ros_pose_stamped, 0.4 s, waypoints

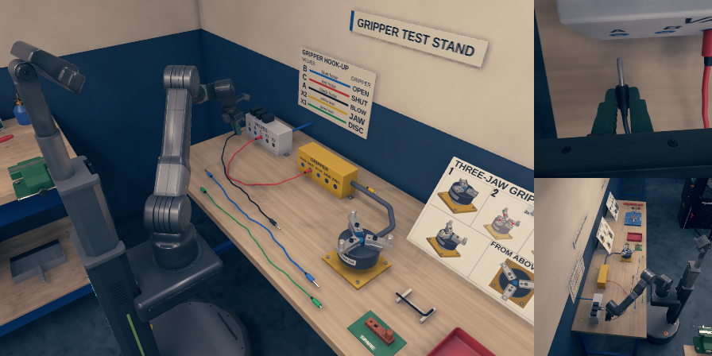R 581 419 914, 21 0 -98, 3 -100 0, 13. Base. Camera -210 -913 1764, 47 66 -59, 81 -59 -2
pose: {position: {x: 0.5812, y: 0.4194, z: 0.9144}, orientation: {x: -0.994, y: -0.017, z: -0.104, w: 0.001}}
gripper: {position: 0.0125}
base: {forward: 0.0000, left: 0.0000, turn_left: 0.000}

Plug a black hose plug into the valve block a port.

pose: {position: {x: 0.5898, y: 0.4195, z: 0.9127}, orientation: {x: -0.995, y: -0.004, z: -0.104, w: -0.001}}
gripper: {position: 0.0000}
base: {forward: -0.0002, left: -0.0001, turn_left: 0.000}
